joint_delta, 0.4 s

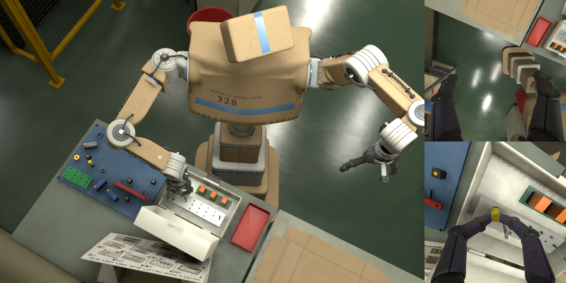R joints 87 30 -111 106 -70 -8 73, 346 -227 90, 0 -1 -100, -3 100 -1, 8, tips 0 -12 146, 0 13 146. L joints 155 3 141 69 85 77 -42, 378 374 517, 0 0 -100, 0 -100 0, 126, tips 0 75 146, 0 -74 147. Torso joints 650. Base. Camera 882 -37 1718, -43 -5 -90, -8 100 -1

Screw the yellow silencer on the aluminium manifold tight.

R500499500500500501500509t500495501i500506501 L499501501499499500500500 B500500500
